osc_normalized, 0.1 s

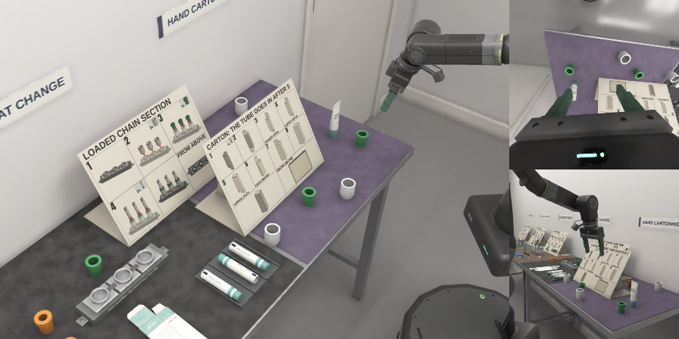R 421 -273 294, 22 -13 -97, 50 87 0, 83. Base. Camera 945 1120 1307, -7 -74 -67, -100 8 2

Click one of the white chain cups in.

[0.000, -0.005, -0.001, 0.000, 0.000, 0.000, -0.51, -0.050, -0.152, 0.027]
